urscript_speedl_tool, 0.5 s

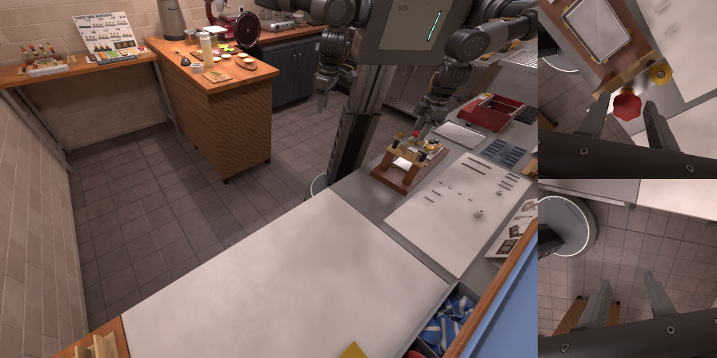R 198 398 771, 0 100 0, -51 0 -86, 42. L 554 465 702, 0 100 0, -15 0 -99, 43. Base. Camera 1580, 0 71 70, 100 0 0

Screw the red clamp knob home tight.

speedl(in_tool([0.000, 0.000, 0.000, 0.00, 0.00, 0.00]), a=5) # right
rq_move(159) # right
speedl(in_tool([0.001, 0.000, 0.000, 0.01, 0.00, -1.78]), a=5) # left
rq_move(247) # left
set_base([0.000, 0.000, 0.000])
